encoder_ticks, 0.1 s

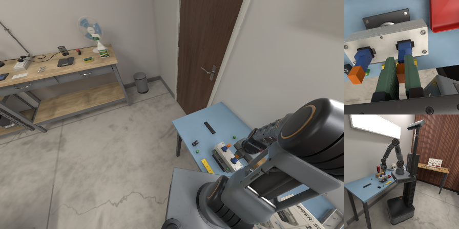R joints 32 9 143 0 28 24, 293 -147 994, 0 0 -100, -83 -56 0, 12. Torso joints 594. Base. Camera 15 179 1617, 63 10 -77, 16 -99 0
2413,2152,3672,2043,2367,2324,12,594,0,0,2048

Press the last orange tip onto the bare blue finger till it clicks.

2415,2162,3679,2042,2343,2323,0,594,0,0,2048
